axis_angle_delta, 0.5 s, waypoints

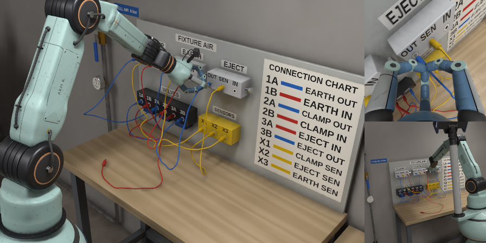R 632 10 322, 72 -37 -58, -69 -37 -62, 1, tips 0 -7 130, 9 4 133, -9 4 133. Base. Camera -397 -860 880, 64 61 -46, 69 -72 0

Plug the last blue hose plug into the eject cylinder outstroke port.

position: 1.7 0.0 0.0; gripper: 0.0; thumb: 0.0 0.4 -0.2; index: -0.9 -0.5 -0.7; middle: 0.9 -0.5 -0.7
base: 0.0 0.0 0.0
